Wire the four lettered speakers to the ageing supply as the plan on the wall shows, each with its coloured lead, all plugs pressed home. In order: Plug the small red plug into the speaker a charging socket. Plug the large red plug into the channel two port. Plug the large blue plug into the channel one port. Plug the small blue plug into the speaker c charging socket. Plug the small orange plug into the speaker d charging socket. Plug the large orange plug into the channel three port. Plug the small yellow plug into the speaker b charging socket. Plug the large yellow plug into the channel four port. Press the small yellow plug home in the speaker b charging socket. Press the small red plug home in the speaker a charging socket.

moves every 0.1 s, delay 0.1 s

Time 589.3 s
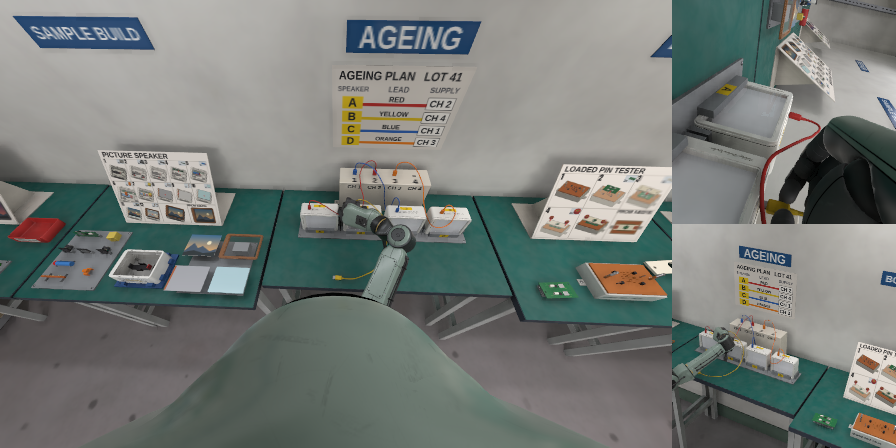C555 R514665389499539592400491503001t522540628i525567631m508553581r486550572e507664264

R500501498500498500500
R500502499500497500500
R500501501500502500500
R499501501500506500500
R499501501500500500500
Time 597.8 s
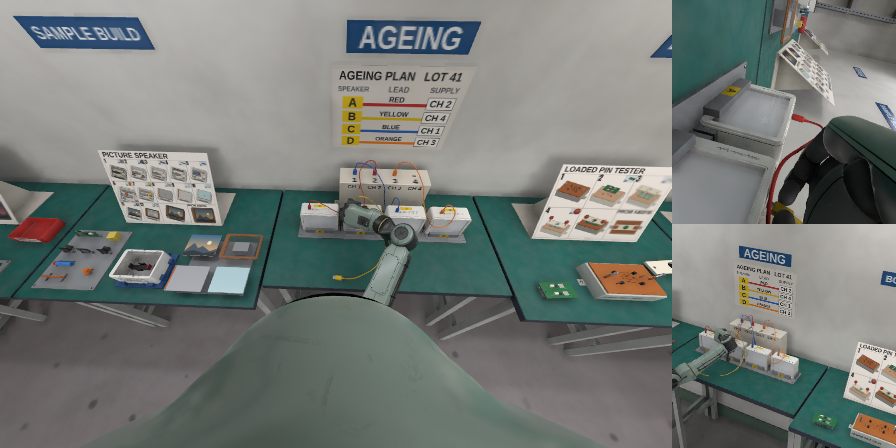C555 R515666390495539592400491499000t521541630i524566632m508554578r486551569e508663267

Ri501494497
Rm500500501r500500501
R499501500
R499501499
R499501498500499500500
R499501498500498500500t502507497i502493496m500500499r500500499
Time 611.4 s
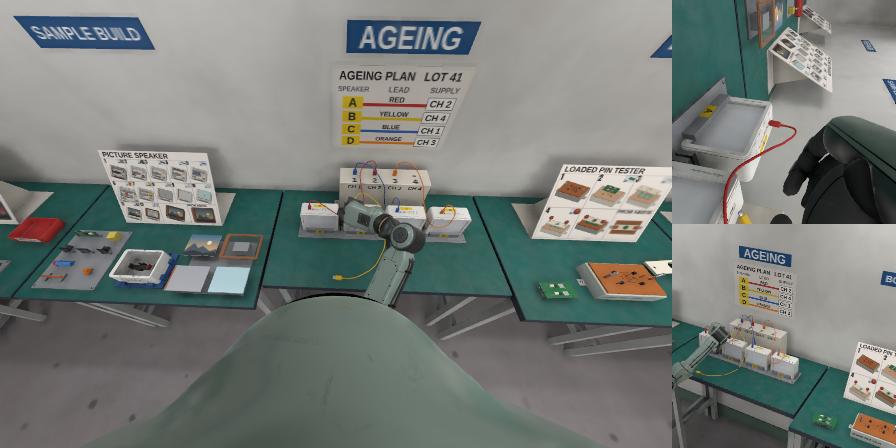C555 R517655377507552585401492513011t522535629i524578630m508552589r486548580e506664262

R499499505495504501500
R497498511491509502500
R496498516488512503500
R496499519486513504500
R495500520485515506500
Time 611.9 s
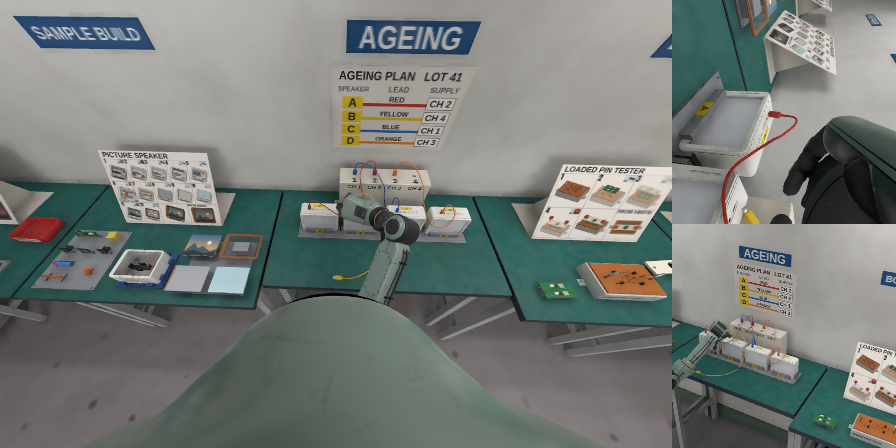C555 R516655381515562577404492525011t522535629i524578630m508552589r486548580e507663267

R495502521485517507500
R496503521485518508500
R498504521485518508500
R499507519486516508500
R500508517489515508500
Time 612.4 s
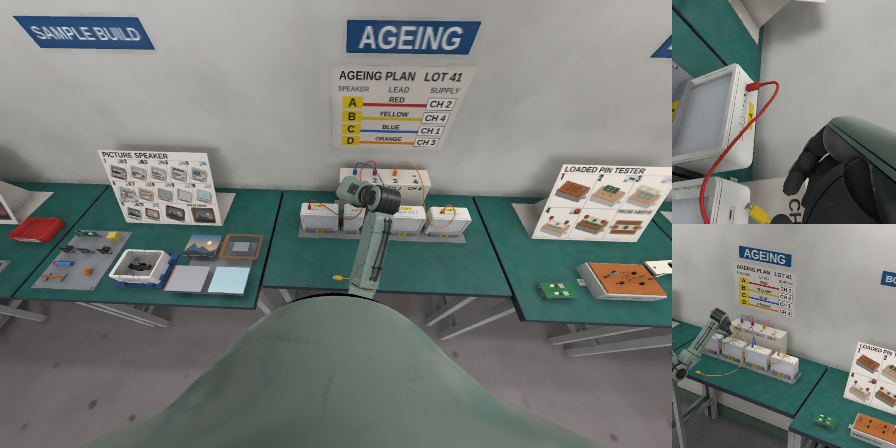C555 R515657391525584548418492557011t522535629i524578630m508552589r486548580e508658282

R500508514491513507500
R500506511493510506500
R500503506496506503500
hold
hold
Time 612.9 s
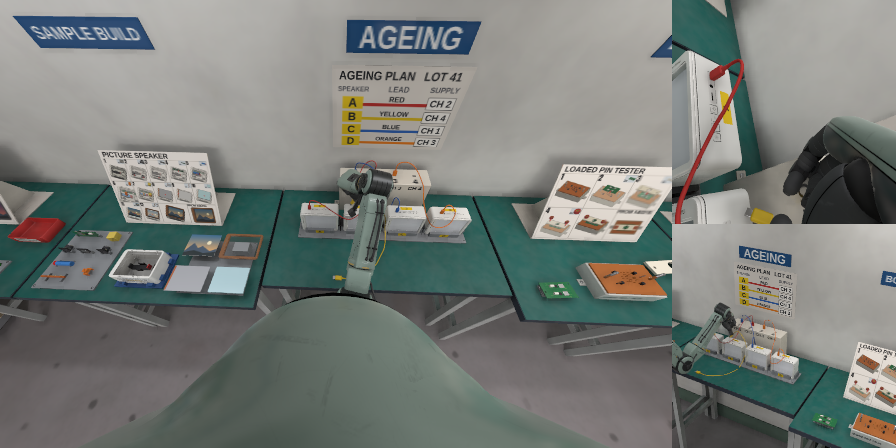C555 R515661397523593528434494575011t522535629i524578630m508552589r486548580e508654291

hold
R501504501501504499500
R502508501502508498500
R502510501502509497500
R502509501502508497500
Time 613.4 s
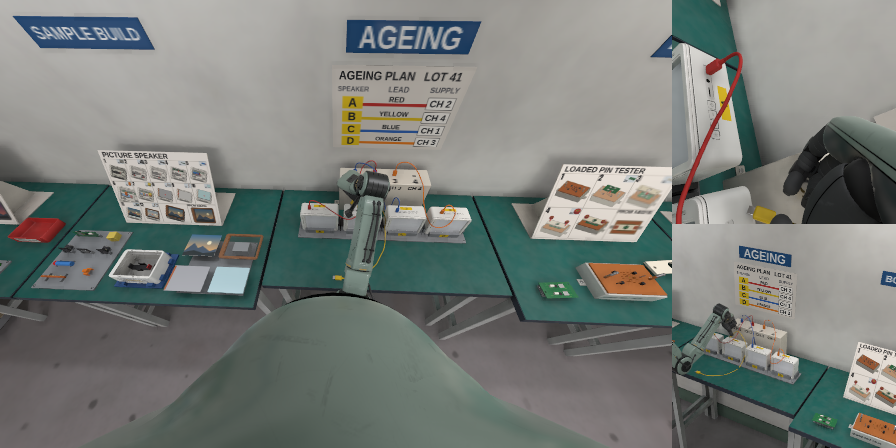C555 R515663397526593527438494579011t522535629i524578630m508552589r486548580e507655289

R502508501502505499500
R503508501
R503506502
R502504502
hold
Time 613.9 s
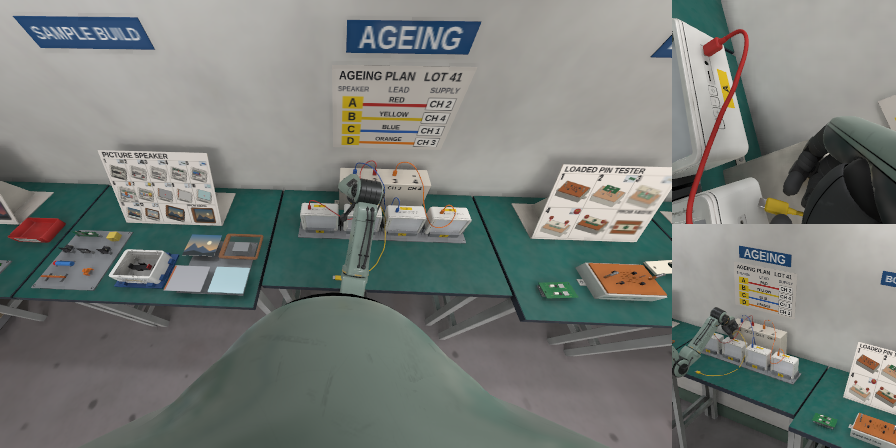C555 R516667398530592527445493583011t522535629i524578630m508552589r486548580e505657286

hold
hold
R500501499t500504500i500497500
Rt500505500i500495500
R500501499
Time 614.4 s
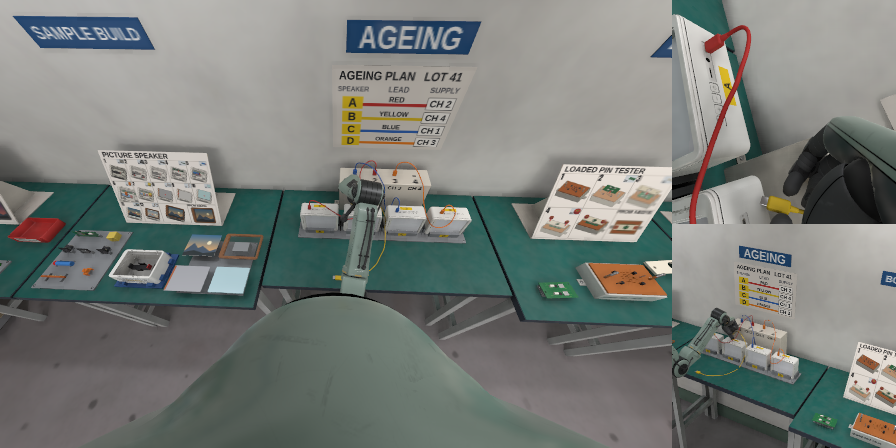C555 R517668398530592527445493583008t522537629i524576630m508552589r486548580e505657286

Ri501495500
Ri501495500
Rt500501500i501495500
Rt500503500i500495500
Rt500501499i500498499
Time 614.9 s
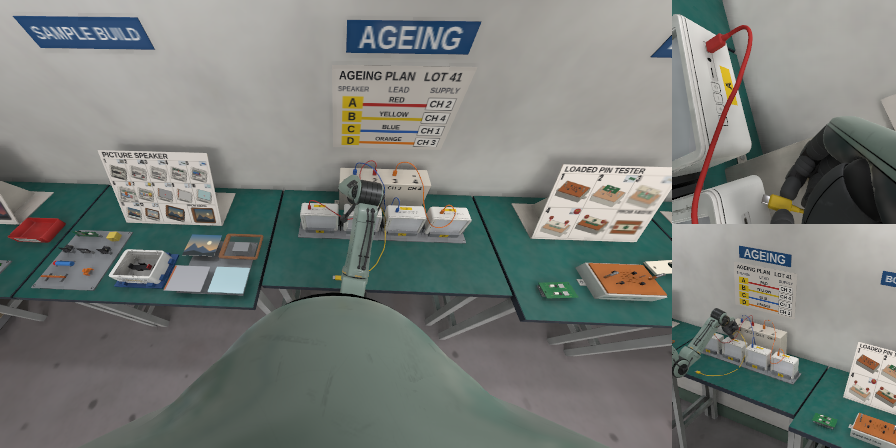C555 R517668398530591527445493583002t522540629i525569631m508552589r486548580e505657286

Rt500504498i500496498m500500498r500500497
Rt500506497i501494496m500500496r500500496
Rt501506497
Rt501507498i501493497m500500496r500500496
Rt501506498m500500496
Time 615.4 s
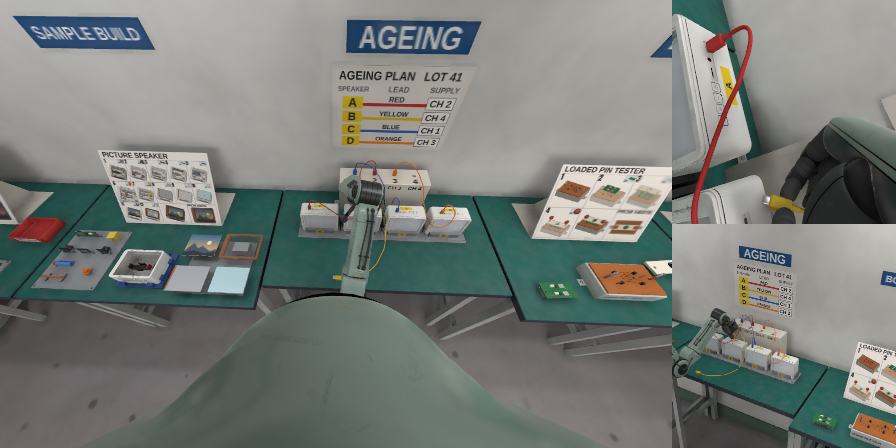C555 R517668398530591527445493583000t522542628i524568630m508552586r486548576e505657286

Rm500500496r500500497
R500498499m500500496r500501497
R500497499
R500496499m500500496r500501497
R500495498
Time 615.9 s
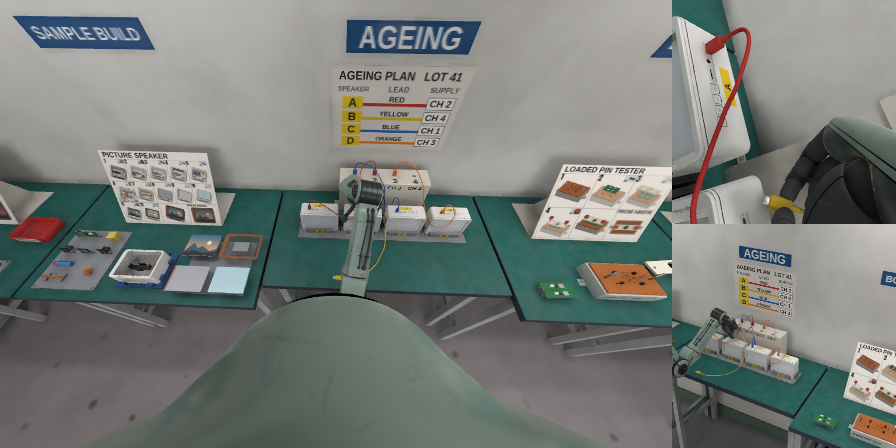C555 R517667398530591527445493583000t522542628i524568631m508552580r486549571e505657286

R500494498m500501497r500501497
R500494498
R500496499
Rm500501499r500501499
hold
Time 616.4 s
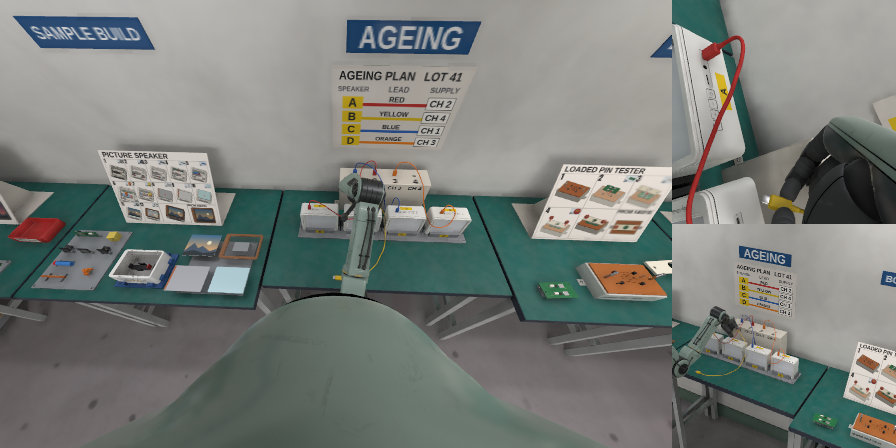C555 R517665397530591527445493583000t522542628i524568631m508554576r486551568e505657286

hold
R499495498502496497500
R499490495505491494500
R499489494507488492500
R498489493509486492500
R498489492510484491500
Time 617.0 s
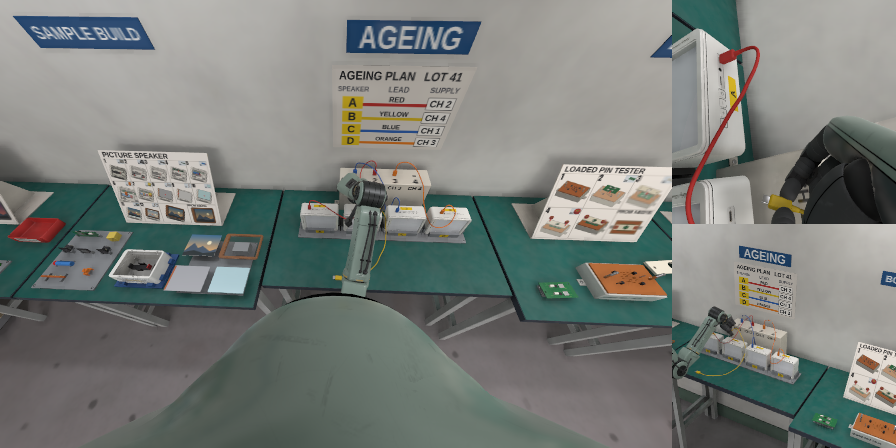C555 R516661395533586539433492573000t522542628i524568631m508554576r486551567e505658284

R499491491511483491500
R499493491513483492500
R499495492514482492500
R499497492514482493500
R500499493514482494500
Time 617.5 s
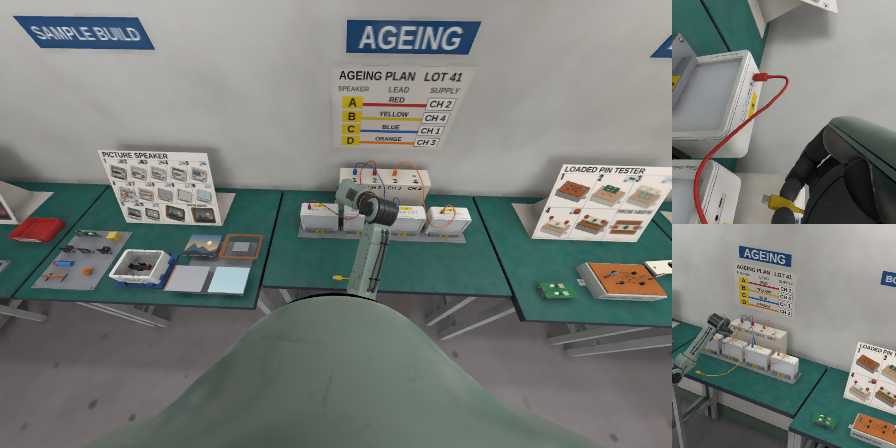C555 R515656392528567569411491545000t522542628i524568631m508554576r486551567e506662274

R500502494514483495500
R501504494514483496500
R501508495513484497500
R502510497511487498500
R501511499508491498500
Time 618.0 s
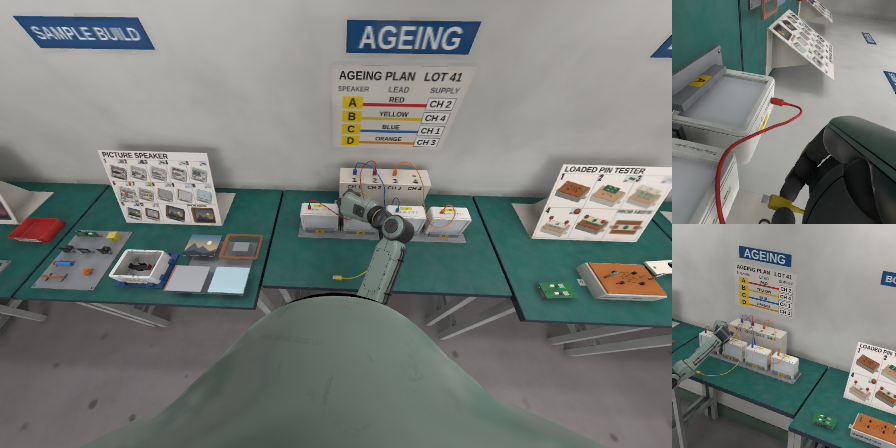C555 R515656390509546588402491515000t522542628i524568631m508554576r486551567e507663267

R500511500506493498500
R500510500503496499500
R501508500501499500500
R500505500
hold
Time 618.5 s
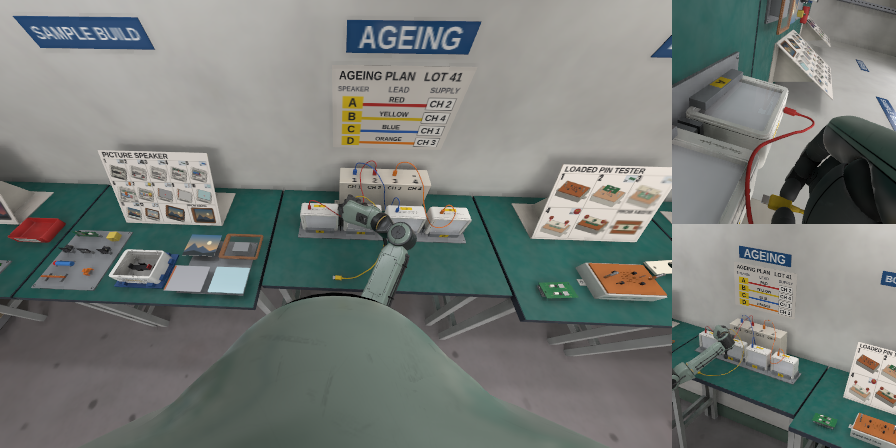C555 R515662390500537593400492503000t522542628i524568631m508554576r486551567e507663265

hold
hold
R501502500
R502503501
R502504501
R501504501
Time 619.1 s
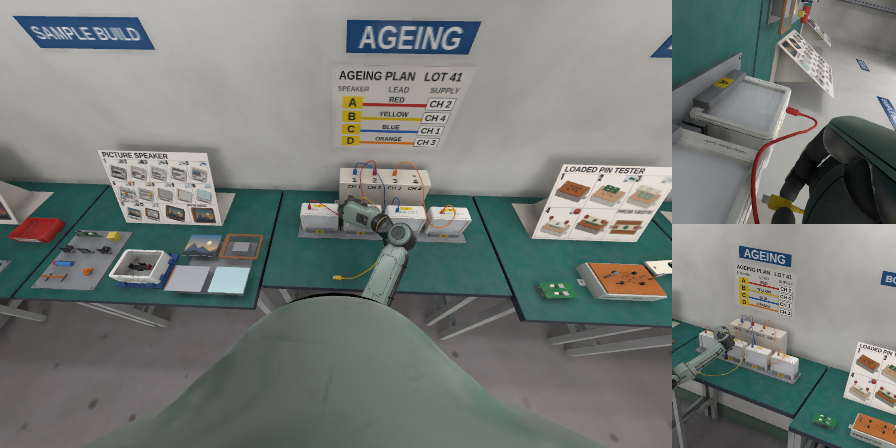C555 R515663390500537593400492503000t522542628i524568631m508554576r486551567e507663265

R500503500
R500502500
hold
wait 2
R500501500
R501502500
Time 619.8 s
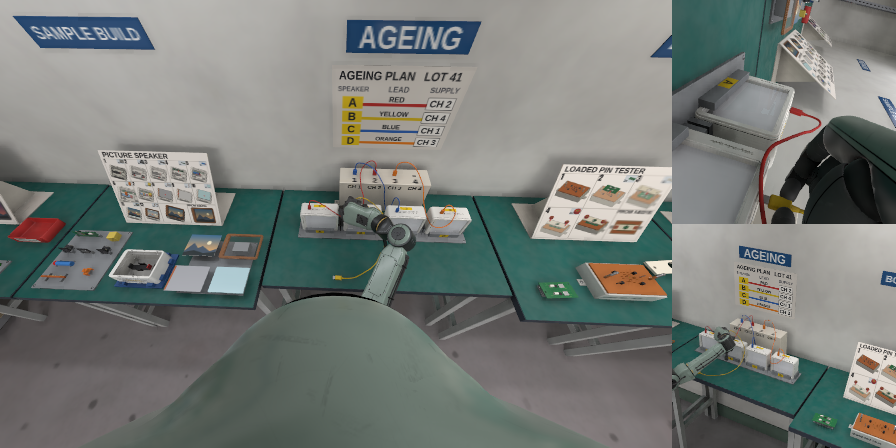C555 R515664390500537593400492503000t522542628i524568631m508554576r486551567e507663265

R501502500500498500500
R501502500500497500500
R500502501500501500500
R499501501500505500500
R499501501500500500500
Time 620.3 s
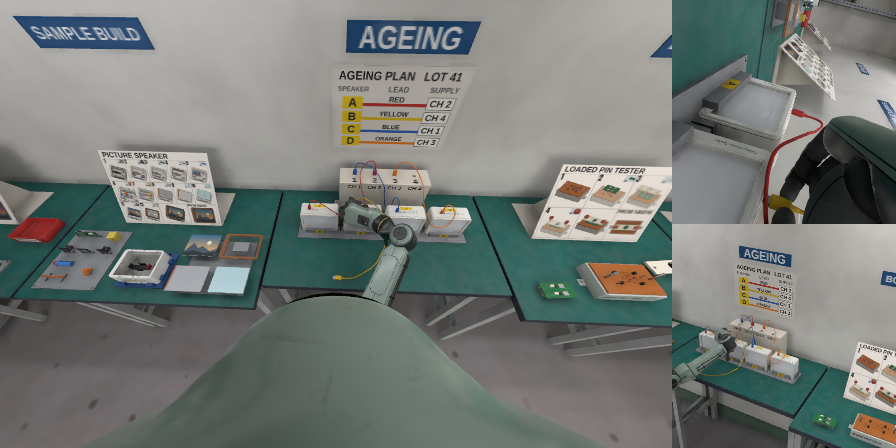C555 R516665390499537593400492502000t522542628i524568631m508554576r486551567e508663266

R500502501500494500500
R500503502500499500500
R499502501500506500500
R498502500500503500500
R499503500500497500500
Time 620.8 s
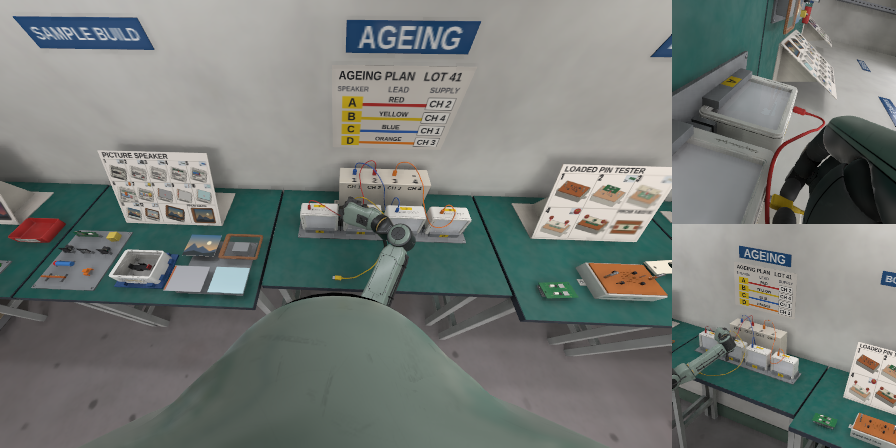C555 R515665391500537593400492503000t521542628i524568631m508554576r486551567e507664265

R501503501500496500500
hold
hold
hold
R499501499t502509496i502491495
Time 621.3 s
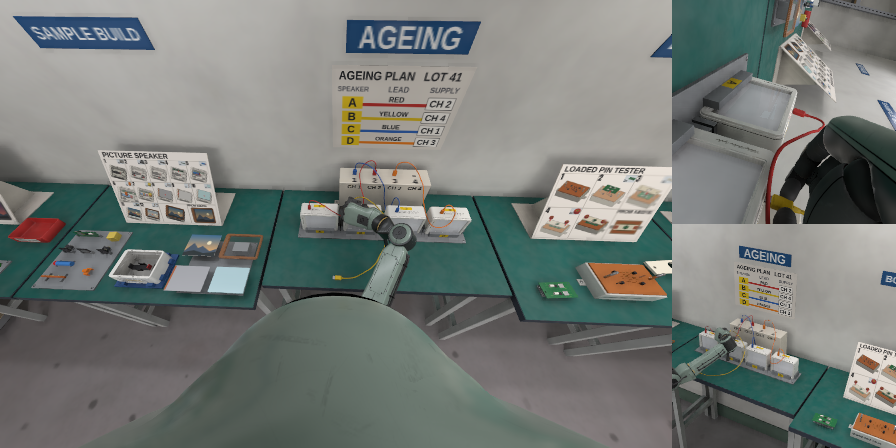C555 R515665391498537593400492501000t521542628i524568631m508554576r486551567e508663266

R500501499500501500500i502490495
R499501499500503500500
R498500499500505500500
R499500499500507500500
R499500499500506500500
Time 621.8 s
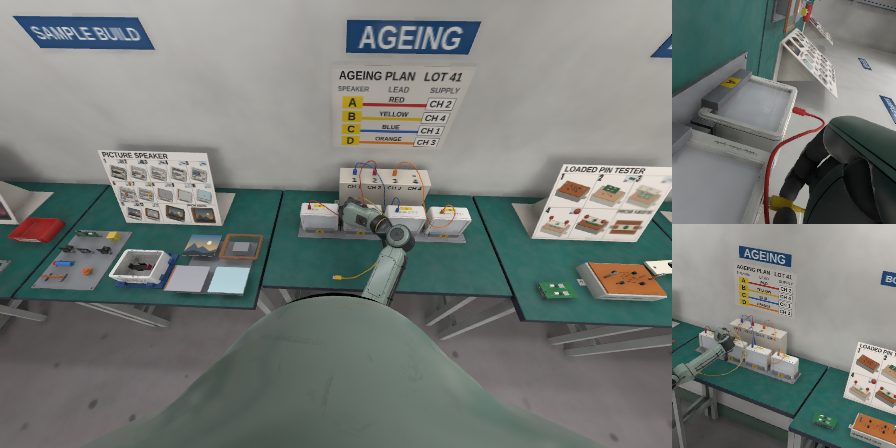C555 R515665391501537593400492504000t521542628i525568631m508554576r486551567e507664264

R500501499500499500500
R501501499500492500500
R501501500500489500500
R501501501500490500500
R500502501500497500500
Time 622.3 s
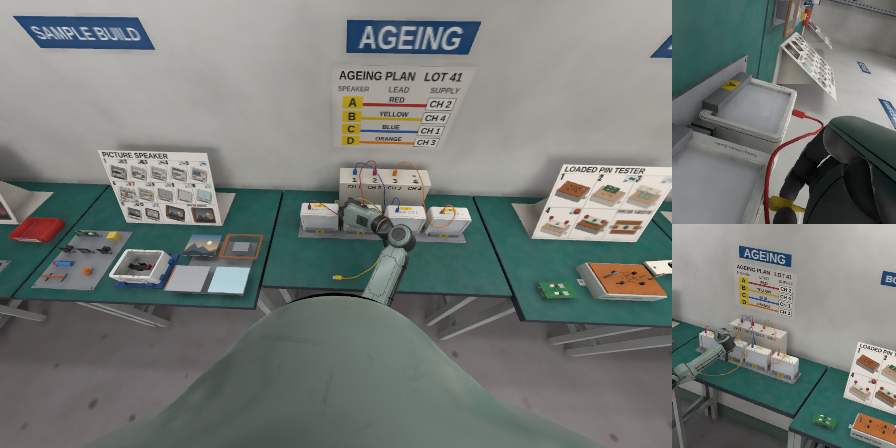C555 R515665390497537593400493500000t521542628i525568631m508554576r486551567e508663266

R500503500500505500500
R499503500500509500500
R499503500500509500500
R500503500500503500500
R500503500500497500500
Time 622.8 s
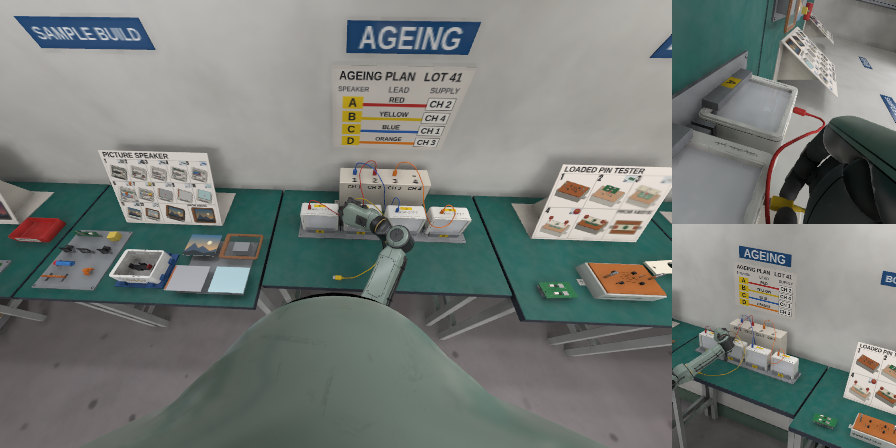C555 R516665391503537593400492506000t521543627i525568631m508554576r486551567e506664264

hold
R500503501500499500500
hold
hold
R501502500500498500500
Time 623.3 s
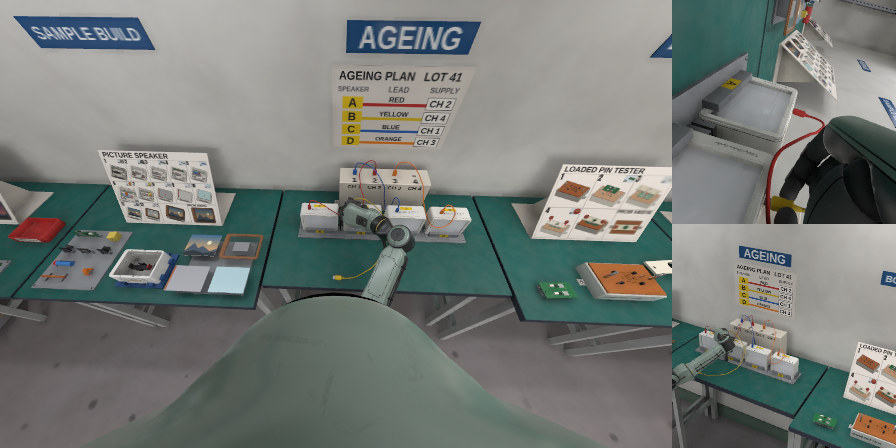C555 R515665391500537593400492503000t521543627i525568631m508554576r486551567e507664265

R501501501500496500500
R501501501499493500500
R500501500500492500500
R501501500500493500500
R501500500500496500500
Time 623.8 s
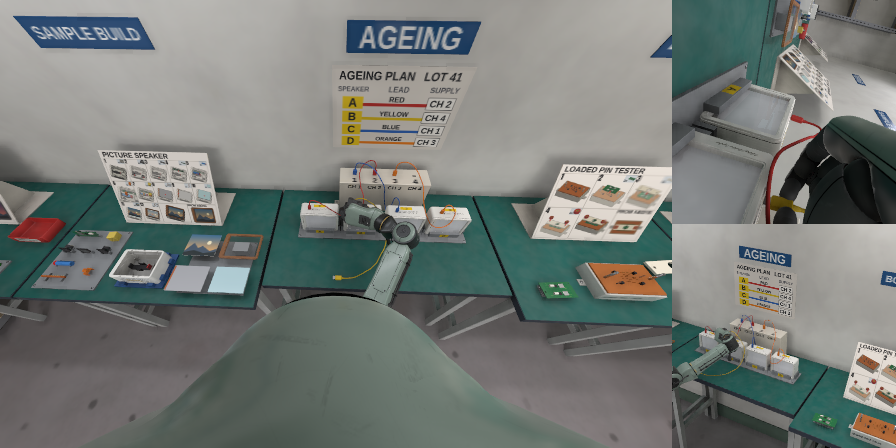C555 R515665390493537593400492495000t521543628i525568631m508554576r486551567e510662269

R500501500500502500500
R500501500500508500500
R499501500500511500500
R499501500500512500500
R499501500500510500500
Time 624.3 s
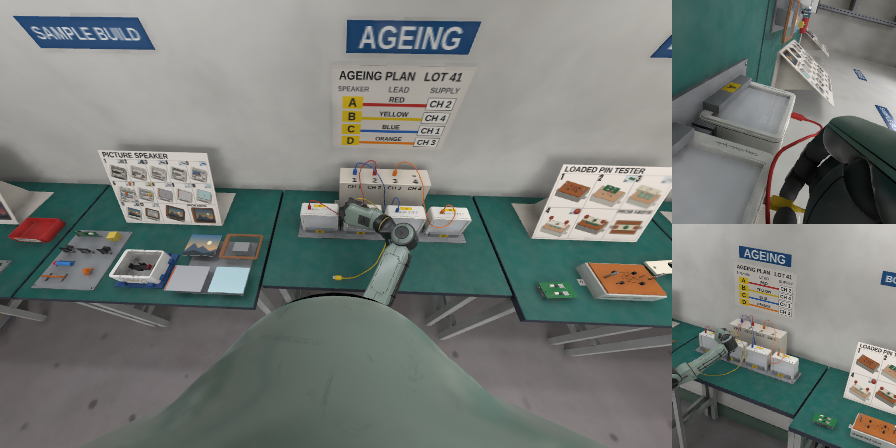C555 R515665390497537593400492500000t521543628i525568631m508554576r486551567e508663266

R500502500500506500500
R500502499500499500500
R500502499500493500500
R501502500500490500500
R501502501500490500500
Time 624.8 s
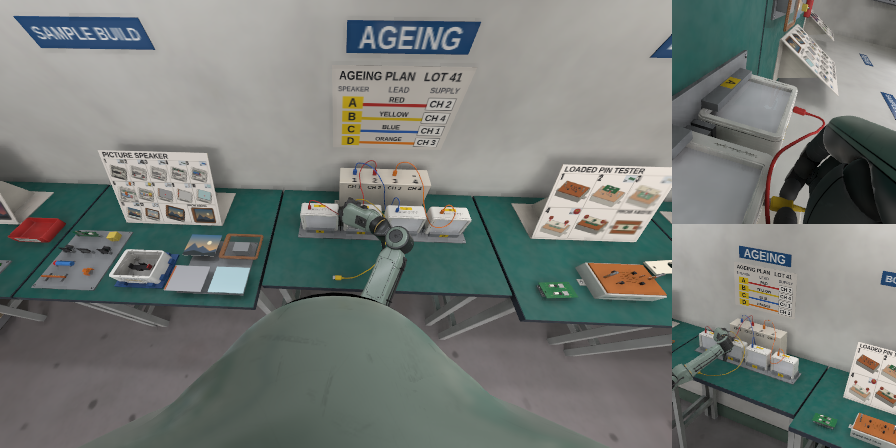C555 R515665390501537593400492505000t521543628i525568631m508554576r486551567e507664264

hold
R501503500500501500500
R500503500500506500500
R499503500500508500500
R500503500500503500500
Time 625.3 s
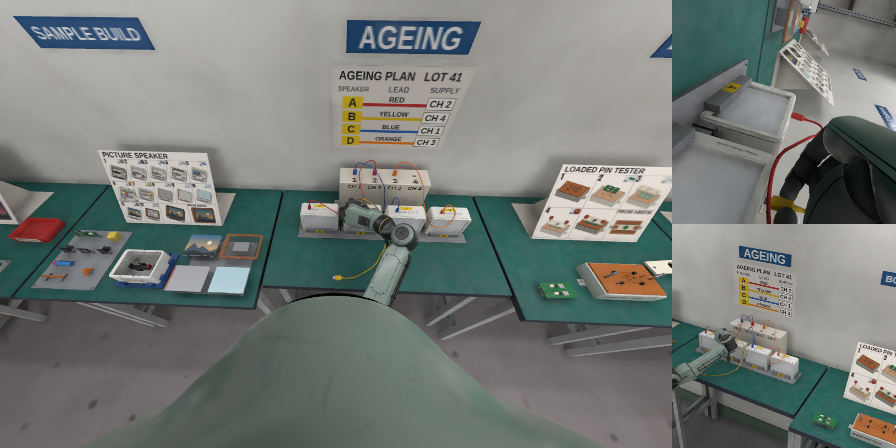C555 R516665390495537593400492498000t521543628i525568631m508554576r486551567e508663266

R500503500500498500500
R501503501500497500500
hold
hold
R500502501500501499500
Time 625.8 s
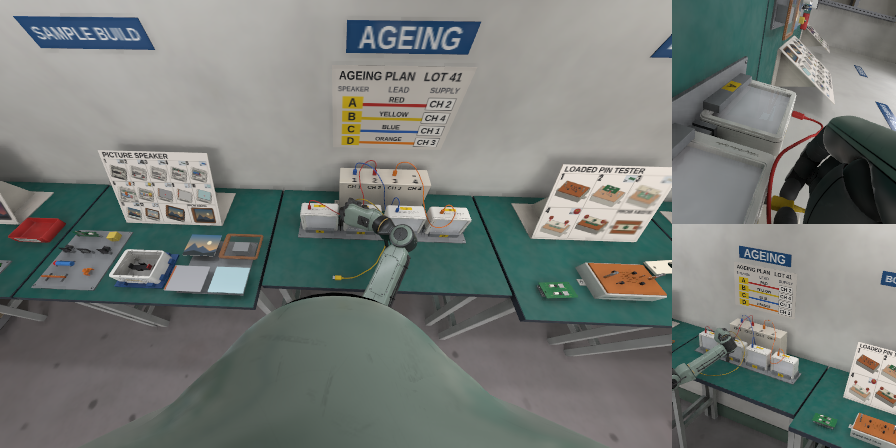C555 R516665390497537593400492500000t521543627i525568631m508554576r486551567e508663266

R500501501
R500500501500502501500
R499499501500502502500
R499499500500501502500
hold
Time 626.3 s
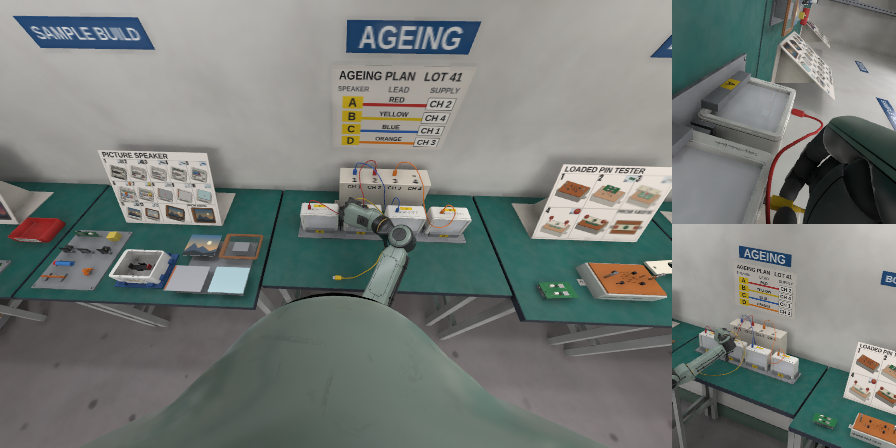C555 R516665390499537593400491502000t521543628i525568631m508554576r486551567e507663265

R500499500
hold
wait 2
R500500501
hold
R500500501500498500500
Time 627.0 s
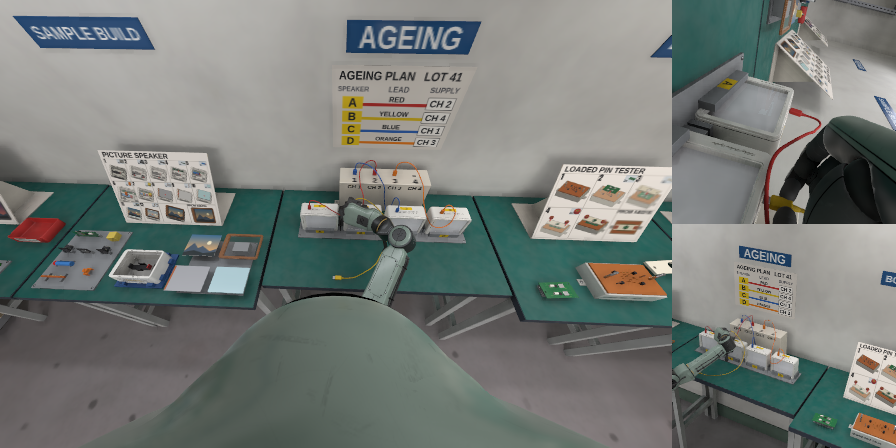C555 R515665390499537593401490503000t522542628i525568631m508554576r486551567e507664265

R500500501500495500500
R500501501500494500500
R500501501500496501500
R500501500500501500500
R499501499500506500500
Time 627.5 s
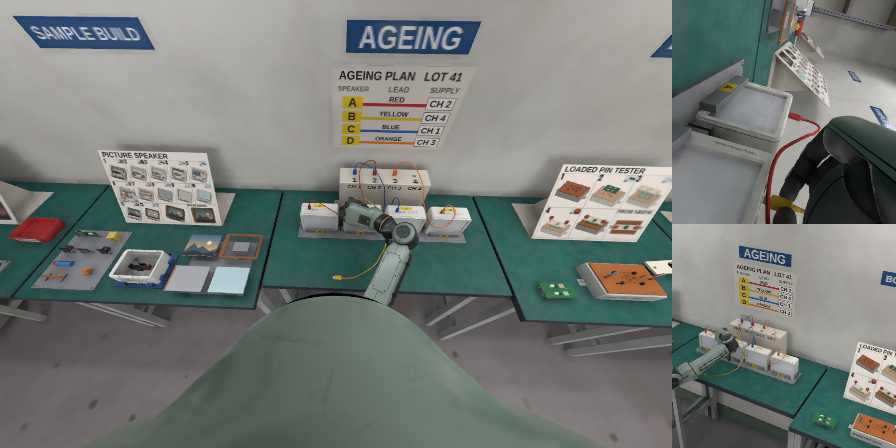C555 R515665391493536593401490496000t521542628i525568631m508554576r486551567e509663268

R499501499500509500500
R499501500500509500500
R499502501500503500500
R500502500500496500500
R501502500500494500500
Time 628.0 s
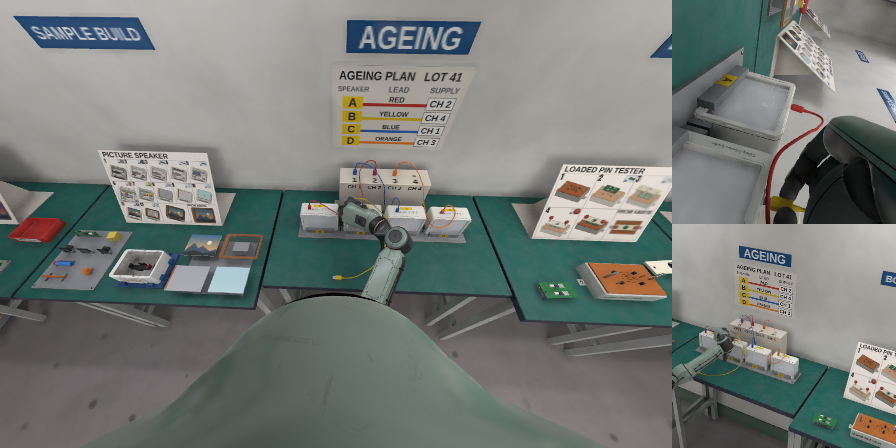C555 R515665391503537593401490507000t521543628i525568631m508554576r486551567e506664264

R501502501500495500500
hold
hold
hold
R499501500500501500500t502510496i502489494
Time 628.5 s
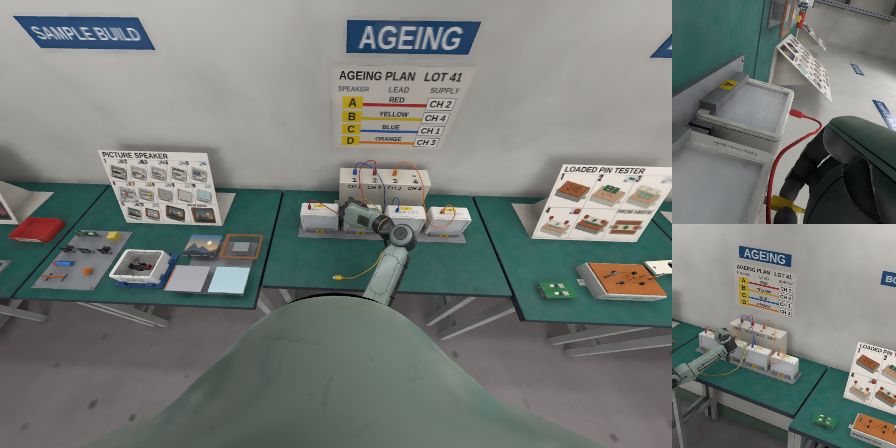C555 R515665391496536593401490500000t521543627i525568631m508554576r486551567e508663267

R499501500500503500500
R499501500500506500500
R499501500500507500500
R499501499500507500500
R499501500500505500500
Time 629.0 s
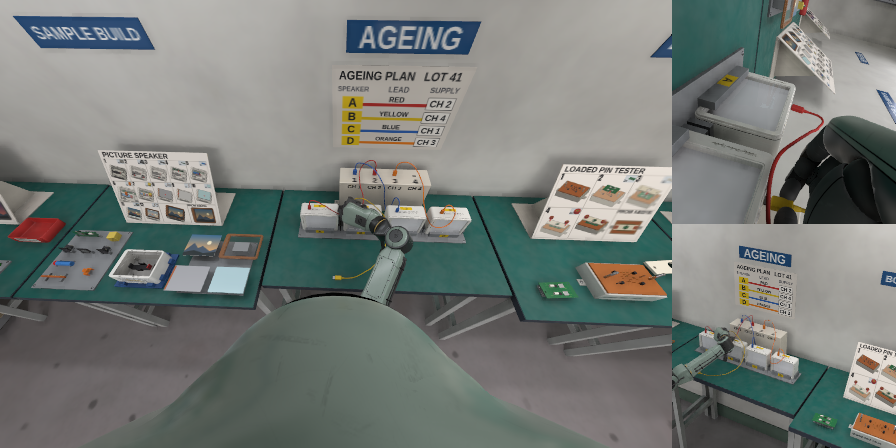C555 R515665391503537593401490508000t521543627i524568631m508554576r486551567e506664263

R499502500500498500500
R500502500500492500500
R501502501500489500500
R501502501500489500500
R501503501500490500500
